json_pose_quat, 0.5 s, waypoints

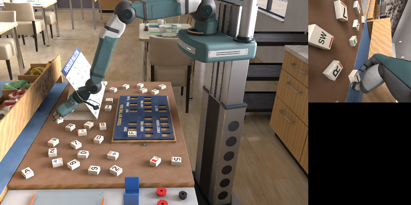R 730 -54 859, 45 -53 -72, 77 64 1, 15, tips 15 24 125, 15 66 126, 7 44 68. Base. Camera 635 1239 1540, -25 -86 -44, -96 27 2
{"arm": {"position": [0.730, -0.054, 0.859], "rotation": [0.340, 0.396, 0.839, -0.157], "gripper": 0.015, "thumb": [0.015, 0.024, 0.125], "index": [0.015, 0.066, 0.126], "middle": [0.007, 0.044, 0.068]}, "base": [0.000, 0.000, 0.000]}

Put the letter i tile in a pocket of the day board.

{"arm": {"position": [0.537, 0.005, 0.879], "rotation": [0.286, 0.396, 0.863, -0.132], "gripper": 0.001, "thumb": [0.016, 0.031, 0.124], "index": [0.016, 0.060, 0.124], "middle": [0.006, 0.044, 0.068]}}
